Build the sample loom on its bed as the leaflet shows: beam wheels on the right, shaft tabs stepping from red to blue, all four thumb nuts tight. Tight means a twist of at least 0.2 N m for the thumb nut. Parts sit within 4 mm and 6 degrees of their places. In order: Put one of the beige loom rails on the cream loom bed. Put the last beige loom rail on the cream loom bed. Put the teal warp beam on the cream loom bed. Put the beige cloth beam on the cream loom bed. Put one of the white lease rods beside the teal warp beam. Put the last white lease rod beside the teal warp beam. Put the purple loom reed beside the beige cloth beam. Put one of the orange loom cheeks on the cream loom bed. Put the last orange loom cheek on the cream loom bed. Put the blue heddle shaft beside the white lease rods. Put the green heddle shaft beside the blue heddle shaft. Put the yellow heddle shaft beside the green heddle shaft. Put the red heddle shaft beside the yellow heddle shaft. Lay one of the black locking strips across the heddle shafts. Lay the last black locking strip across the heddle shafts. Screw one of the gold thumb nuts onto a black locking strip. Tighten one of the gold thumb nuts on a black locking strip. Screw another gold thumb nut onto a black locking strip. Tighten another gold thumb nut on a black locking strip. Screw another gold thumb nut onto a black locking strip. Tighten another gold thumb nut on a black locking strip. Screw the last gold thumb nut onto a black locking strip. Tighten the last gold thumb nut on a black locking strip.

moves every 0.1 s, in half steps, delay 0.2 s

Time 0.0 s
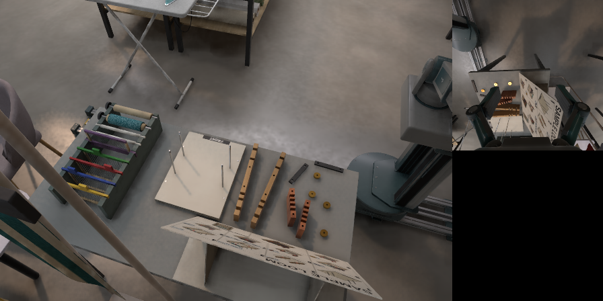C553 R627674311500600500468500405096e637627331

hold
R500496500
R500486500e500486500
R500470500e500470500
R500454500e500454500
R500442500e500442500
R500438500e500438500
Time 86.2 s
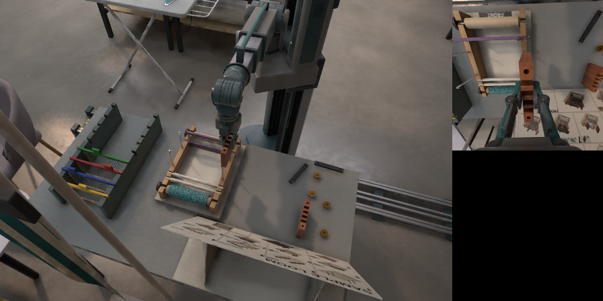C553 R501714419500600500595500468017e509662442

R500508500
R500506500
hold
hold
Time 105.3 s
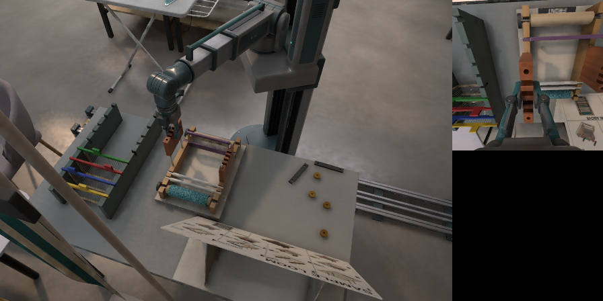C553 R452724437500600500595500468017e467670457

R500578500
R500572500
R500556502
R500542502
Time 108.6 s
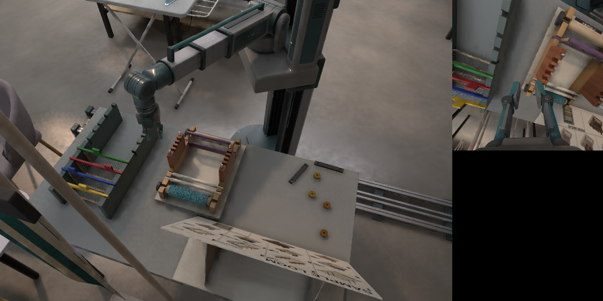C553 R434720432500600500599500514027e453667452

R384518471500448502500
R384518473498448502500
R386518473498446502500
R384520473500446500500
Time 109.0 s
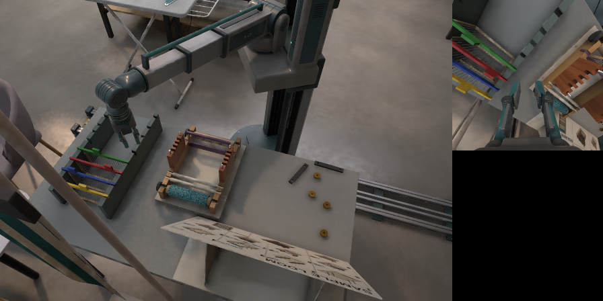C553 R414722427500600500589500545027e434668446

R384522471500446500500
R384522471500446500500
R388520471500446500500
R388520471500446500500
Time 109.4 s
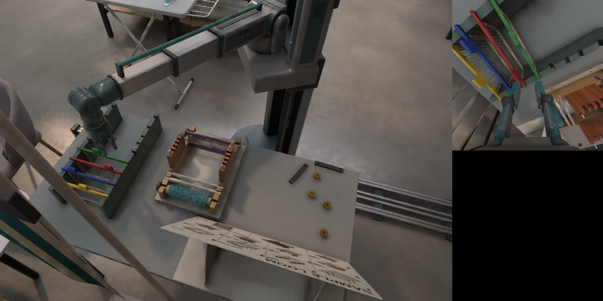C553 R394726421500600500570500571027e415671440

R388522471500448502500
R388524471498454502500
R397522476498462500500
R415518482
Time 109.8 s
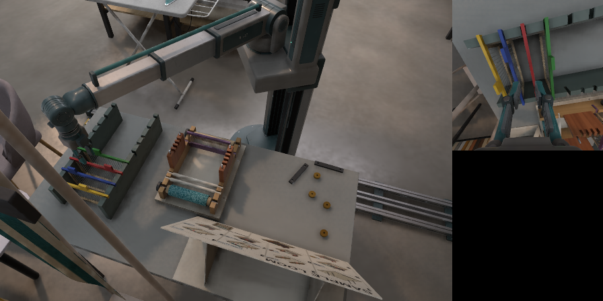C553 R375730416501600500545500590027e396674434

R440514487500488500500
R467510492
R486506498
R496504500
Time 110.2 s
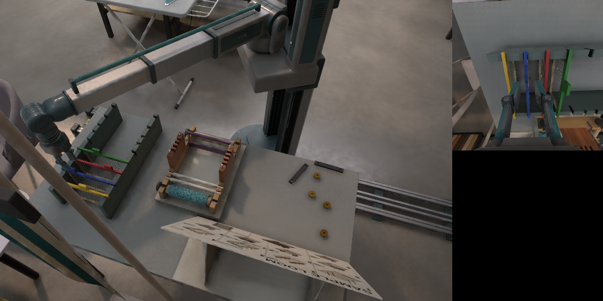C553 R361733413501600499532500595027e381677430

hold
hold
hold
R500512502
R498526502500502502500
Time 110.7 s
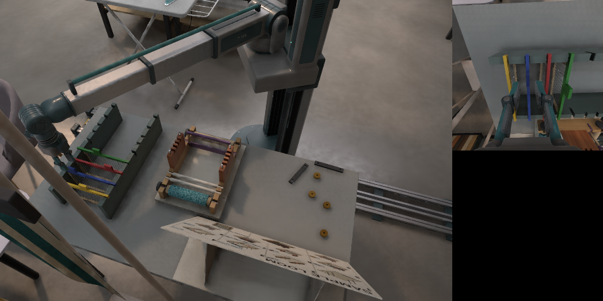C553 R360733412501600500532500595027e379678429

R498540502
R498544502
R500540502
R500532502
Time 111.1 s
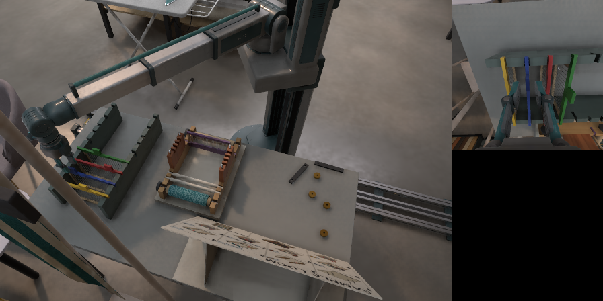C553 R360738413500600500532500595027e380681430

R500522502
hold
hold
hold
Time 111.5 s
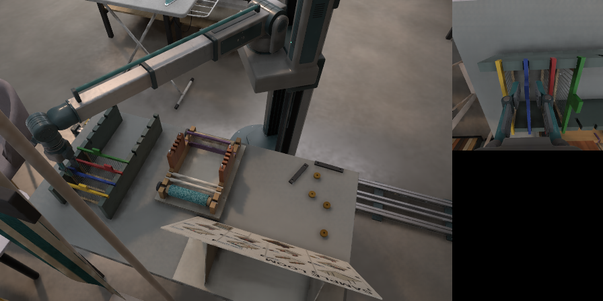C553 R360743413500600500532500595028e380686430

R500498500500500500472
hold
hold
hold
hold
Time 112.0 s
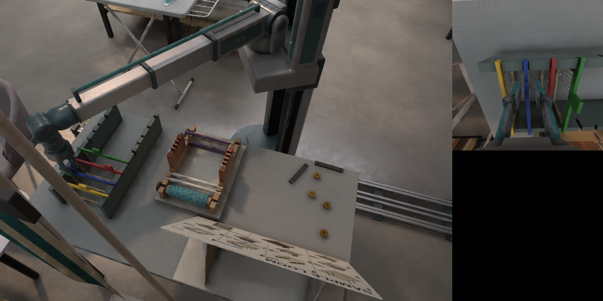C553 R360743413500600500532500595020e380687430

hold
R500498502
R500484502
R500462502
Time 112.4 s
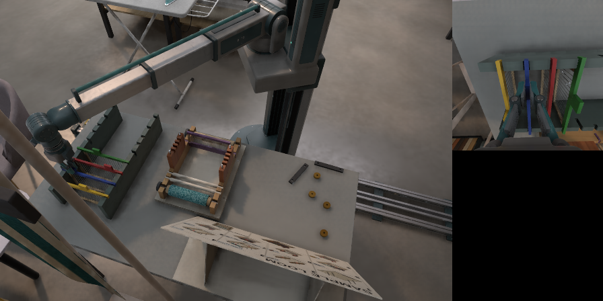C553 R360743413500600499532501595007e380687430

R500430500
R500404498
R498384496
R500372496
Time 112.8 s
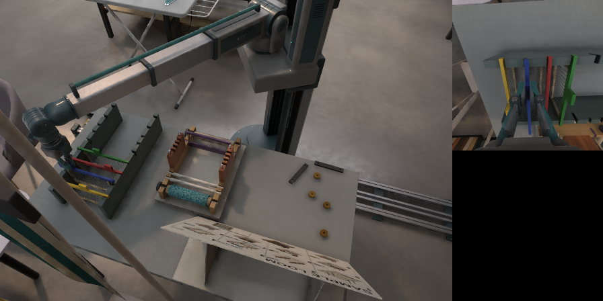C553 R360736413500600500532500595007e380682430

R508368499
R522372501
R549382506
R574392512
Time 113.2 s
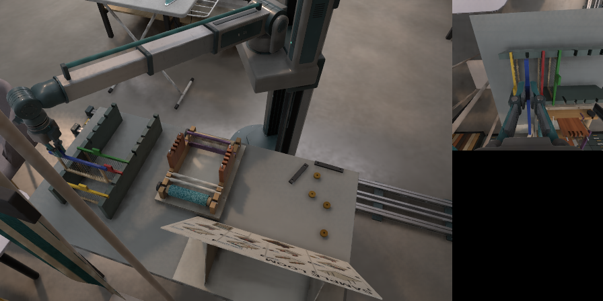C553 R361714413500600500532500595007e380663430

R598414515
R612434515
R625454516
R631470515500500498500
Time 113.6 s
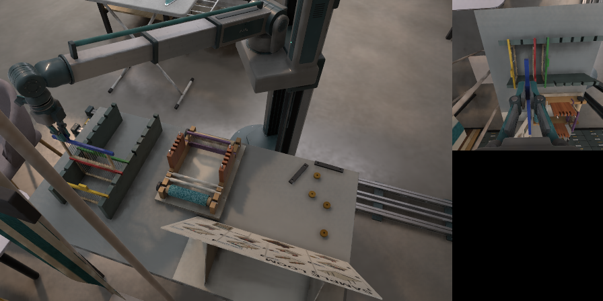C553 R373696415499600499532501595007e390646432

R637482515
R637492515
R634498513
R633502515
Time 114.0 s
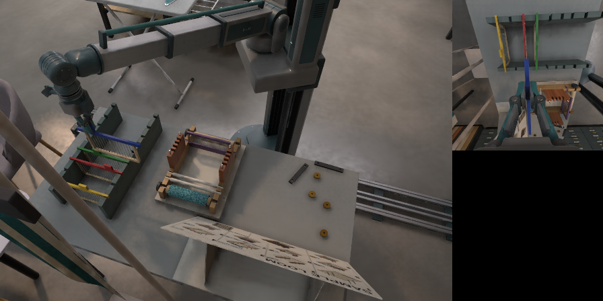C553 R396691418500600499532501595007e411641435

R633504515
R631504517
R633506519
R633510519
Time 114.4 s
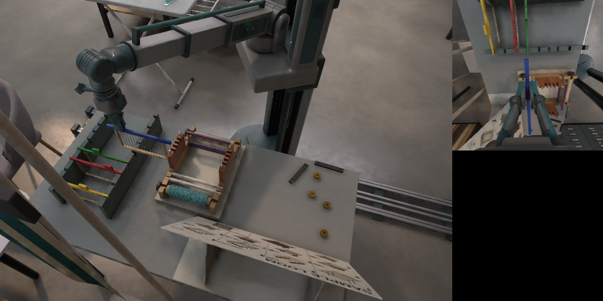C553 R419691420500600499532501595007e433641439

R635512519
R633516515
R624526514
R606540514
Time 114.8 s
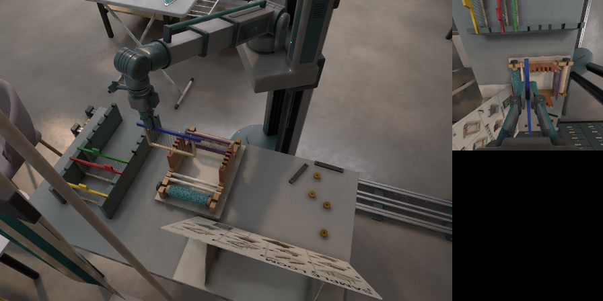C553 R442693424500600499532501595007e454643443

R574550512
R541552507
R515538504
R502524502
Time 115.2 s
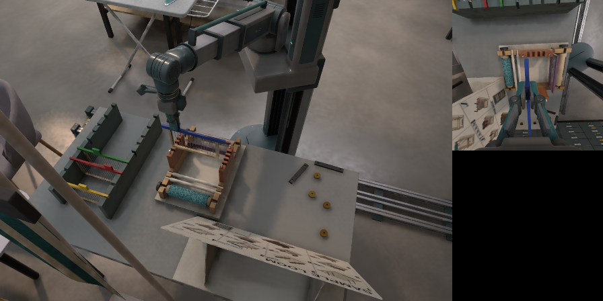C553 R459700426500600500532501595007e471649447

R498510502
R498506502
hold
hold
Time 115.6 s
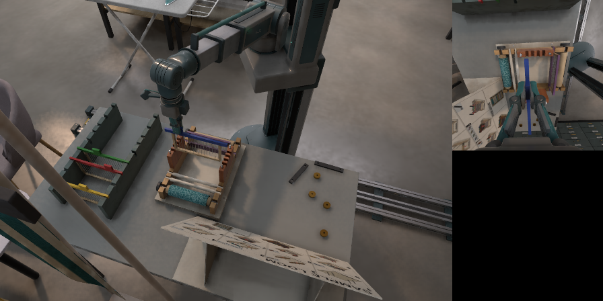C553 R460704426500600500532500595007e473653448

hold
R500518500500498498500
R498540498
R498566498
R498584498
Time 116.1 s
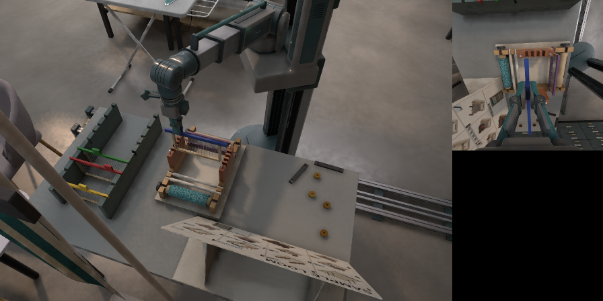C553 R460705427500600499532500595007e473654448

R500592500
R500590502
R498568502
R498544500
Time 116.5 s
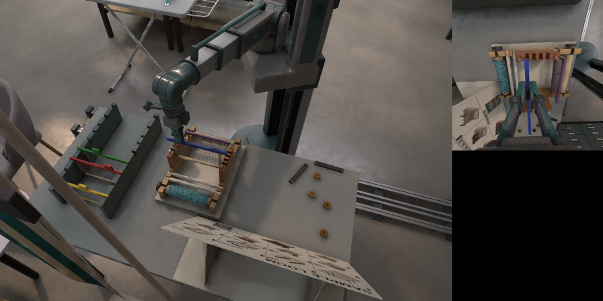C553 R460718426501600500532500595007e472666448

R498522500
R500514500
R500508500
R500506500
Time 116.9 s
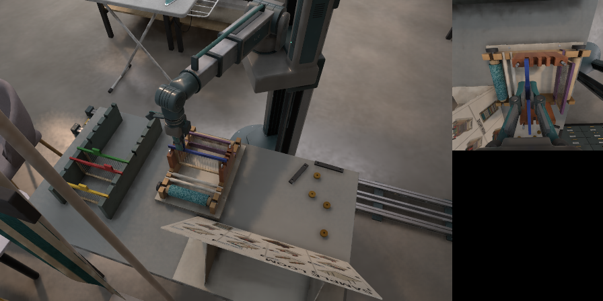C553 R459728426501600499532500595007e472674449

hold
hold
hold
hold
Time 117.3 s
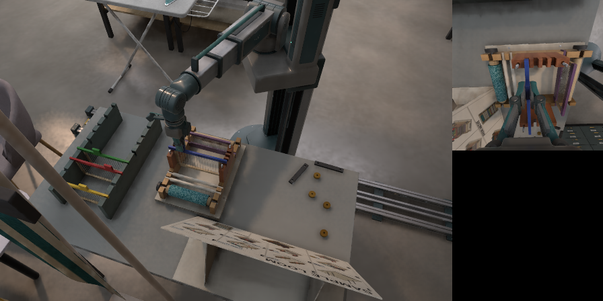C553 R459729426501600499532500595007e472675449

R500502500
R500506500500502500500
R500510500
R500510500
R500510500
R500508500
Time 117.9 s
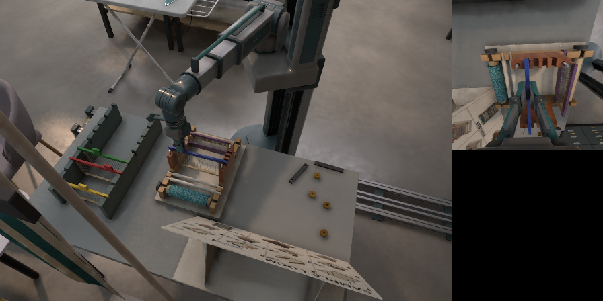C553 R459730426501600499532500595007e472676449

R500508500
R502510500
R502510500
R502510500
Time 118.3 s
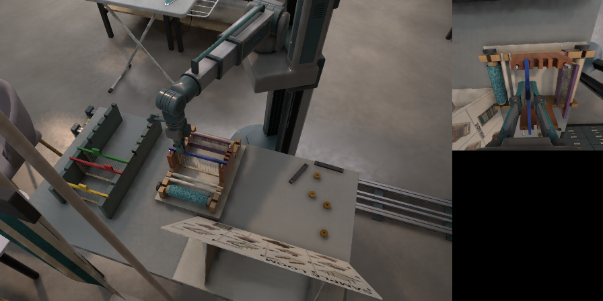C553 R459732426501600499532500595007e472677449

R502510500
R502510500
hold
hold
